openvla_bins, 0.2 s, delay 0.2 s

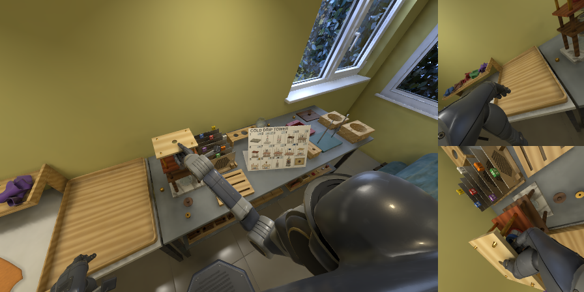R -181 5 687, -64 -62 46, 1 59 81, 4, tips 16 34 124, 21 55 126, 4 53 125, -12 54 120, -27 51 109. L -383 403 456, -9 62 78, 67 62 -42, 96, tips 15 12 123, 21 -106 124, 4 -106 125, -13 -107 122, -28 -104 102. Base. Head -26 46. Camera 862, 0 -70 -72

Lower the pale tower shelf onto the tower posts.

128 129 129 128 128 128 0 127 120 132 128 132 129 127 131 129 128 128 128 128 128 128 128 128 128 128 128 128 255 128 128 128 128 128 128 128 128 128 128 128 128 128 128 128 128 128 128 128 128
